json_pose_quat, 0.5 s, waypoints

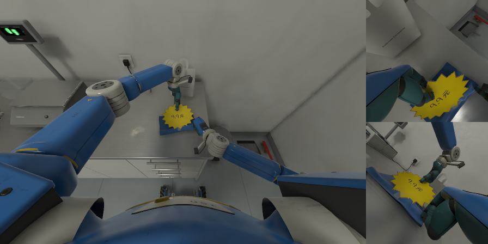R 504 -68 944, 47 17 -87, 82 29 50, 0, tips 21 44 81, 18 46 123, 6 43 75. L 596 33 988, -72 0 -69, -69 0 72, 0, tips 15 -39 124, 21 -50 125, 4 -52 125. Base. Head 0 55. Camera 126 -1 1530, 57 0 -82, 0 -100 0
{"right": {"position": [0.504, -0.068, 0.944], "rotation": [0.149, 0.556, 0.790, 0.211], "gripper": 0.000, "thumb": [0.021, 0.044, 0.081], "index": [0.018, 0.046, 0.123], "middle": [0.006, 0.043, 0.075]}, "left": {"position": [0.596, 0.033, 0.988], "rotation": [0.275, 0.650, -0.652, -0.277], "gripper": 0.000, "thumb": [0.015, -0.039, 0.124], "index": [0.021, -0.050, 0.125], "middle": [0.004, -0.052, 0.125]}, "base": [0.000, 0.000, 0.000], "head": [0.001, 0.962]}

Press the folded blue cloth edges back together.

{"right": {"position": [0.500, -0.068, 0.923], "rotation": [0.149, 0.556, 0.790, 0.212], "index": [0.017, 0.045, 0.123], "middle": [0.006, 0.043, 0.076]}, "left": {"thumb": [0.016, -0.048, 0.121], "index": [0.020, -0.044, 0.123], "middle": [0.004, -0.050, 0.123]}}
